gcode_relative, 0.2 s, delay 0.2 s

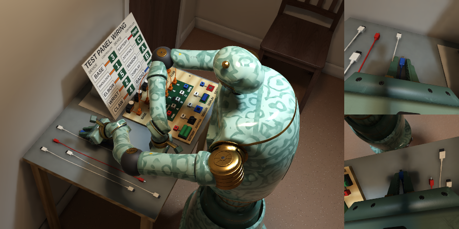R 319 48 52, -17 3 -99, 17 99 0, 12. L 684 -28 16, 81 -15 -56, -20 -98 -2, 20. Base. Camera 193 972 1433, 8 -65 -76, -97 -23 9

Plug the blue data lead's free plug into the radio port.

T1 G91 G1 X0.0 Y0.0 Z0.0 A0.0 B0.0 C0.0 S0.0
T2 G91 G1 X0.0 Y0.0 Z0.0 A0.2 B0.2 C0.0 S19.9
